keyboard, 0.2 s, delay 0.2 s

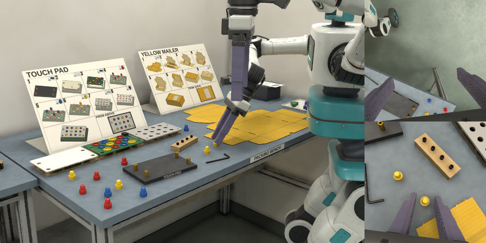R 123 505 1389, -47 88 -7, -15 0 99, 36. L 133 221 945, 0 100 0, -22 0 -98, 128. Base. Camera 1354, 0 30 95, 100 0 0

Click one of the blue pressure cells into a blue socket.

R> d3 r20 w20 e1 l1
